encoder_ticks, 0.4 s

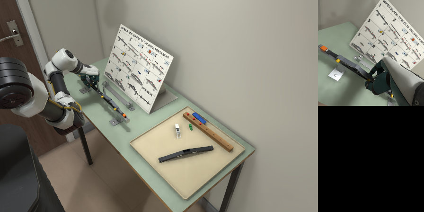R joints 18 19 81 -17 -90 73, 465 -469 98, 0 0 -100, 19 -98 0, 9, tips 15 29 124, 15 62 126, 6 44 67, -10 40 59, -21 40 53. Torso joints 451. Base. Camera -604 -260 916, 64 -35 -68, -48 -88 0
2256,2268,2968,1850,1030,2880,9,15,29,124,15,62,126,6,44,67,-10,40,59,-21,40,53,451,0,0,2048

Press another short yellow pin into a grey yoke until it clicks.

2256,2268,2968,1850,1029,2880,28,15,17,124,15,75,125,6,44,70,-10,40,63,-21,40,55,451,0,0,2048
